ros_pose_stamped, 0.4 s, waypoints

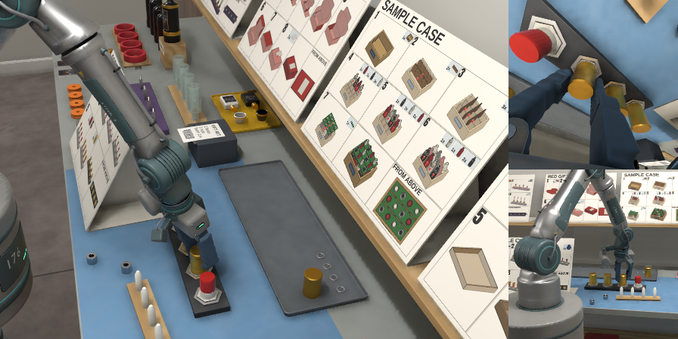R 572 -38 55, 18 19 -96, -71 70 0, 36. Base. Camera 713 -993 881, -2 84 -54, 100 4 2
pose: {position: {x: 0.5721, y: -0.0379, z: 0.0550}, orientation: {x: -0.380, y: 0.915, z: 0.053, w: 0.122}}
gripper: {position: 0.0356}
base: {forward: 0.0000, left: 0.0000, turn_left: 0.000}

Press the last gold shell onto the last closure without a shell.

pose: {position: {x: 0.5725, y: -0.0375, z: 0.0544}, orientation: {x: -0.380, y: 0.915, z: 0.056, w: 0.122}}
gripper: {position: 0.0506}
base: {forward: 0.0002, left: 0.0000, turn_left: 0.000}
